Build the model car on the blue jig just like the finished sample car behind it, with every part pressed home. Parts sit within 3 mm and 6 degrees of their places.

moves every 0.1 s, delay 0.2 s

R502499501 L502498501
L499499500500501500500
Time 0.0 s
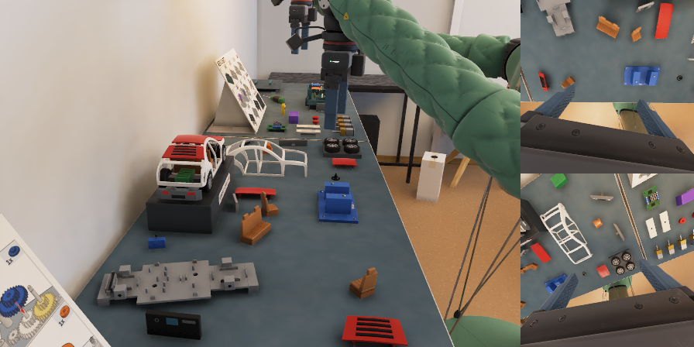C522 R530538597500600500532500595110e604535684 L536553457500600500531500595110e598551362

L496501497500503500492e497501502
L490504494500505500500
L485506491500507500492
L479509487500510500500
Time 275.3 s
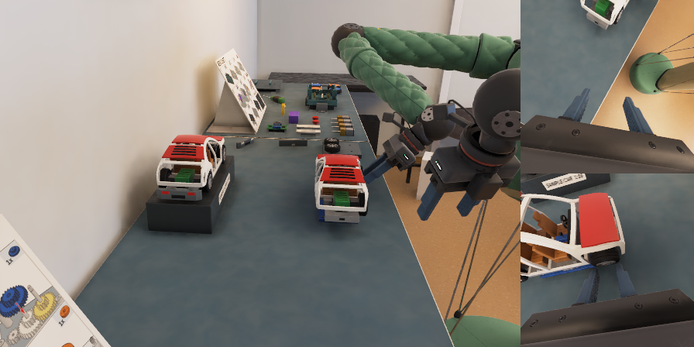C522 R568607516430571508511499599030e574532628 L572578409491590543598500520059e694556346

R499498501
R499496501
R499496501
R499496501
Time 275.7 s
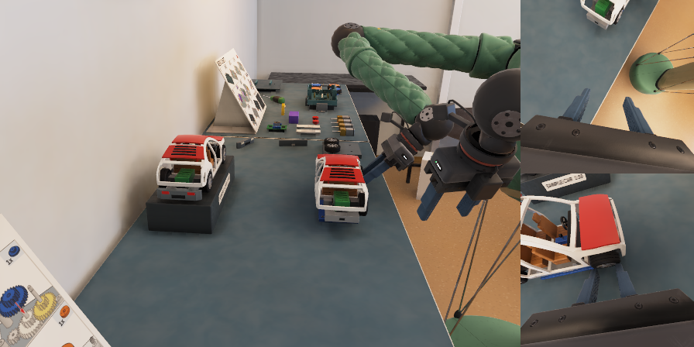C522 R567607516430571508511499599030e574532628 L572578409491590543598500520059e694556346

R499497501
R499498501
R499498501
R499498501
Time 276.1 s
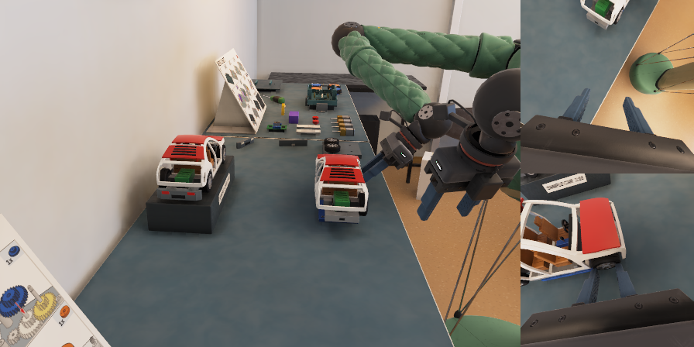C522 R566606516430571508511499599030e575531629 L572578409491590543598500520059e694556346

R499499501
R498500501
R498500501
R497500501
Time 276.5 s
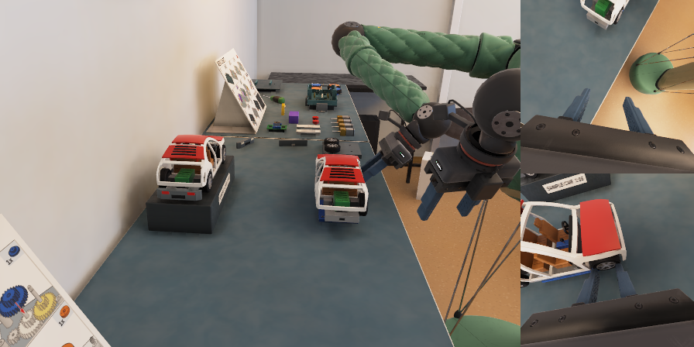C522 R565606516430571508511499599030e575531629 L572578409491590543598500520059e694556346

hold
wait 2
R497500501501500500500
R497500501502500500500
R498500501505500500500
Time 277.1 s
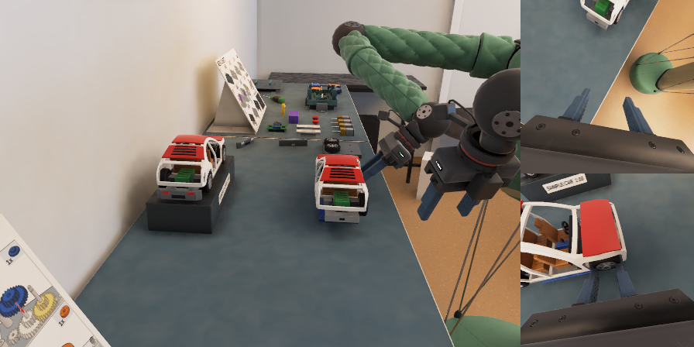C522 R565606516430571508511499599030e575531629 L572578409491590543598500520059e694556346

R498500501507500500500
R497500501508500500500
R497500501507500500500
R497500501505500500500
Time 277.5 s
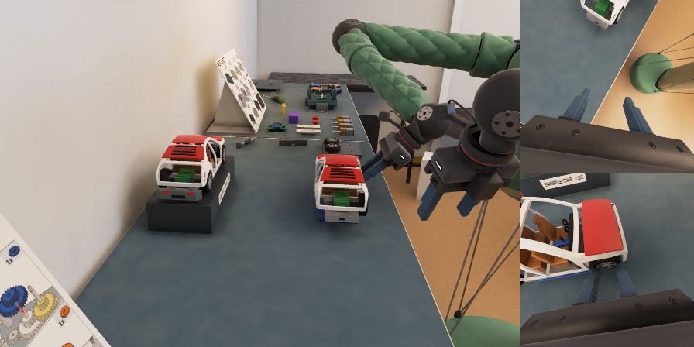C522 R565606516431571513510492599030e574529626 L572578409491590543598500520059e693556346

R497500501504500500500
hold
hold
R499500501
